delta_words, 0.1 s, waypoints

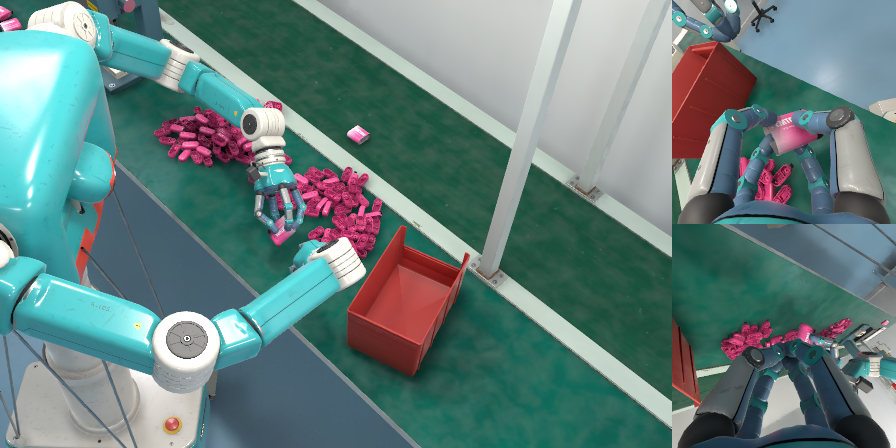R -17 1214 901, -26 78 57, -35 -63 69, 0, tips 0 -4 124, 6 0 124, 0 4 121, -6 0 123. L -61 1264 1027, 23 54 -81, -91 -17 -37, 23, tips 0 19 120, 18 0 121, 0 -17 120, -16 0 122. Camera 1376, 3 77 63, 100 -3 0

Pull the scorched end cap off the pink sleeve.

R right 1 tipaway 0t500530474i460500459m500465464r538500460 L left 2 up 7 away 8 tipnear 6 ccw 7 tipleft 15 close 16t500485493i474500484m500523486r527500481
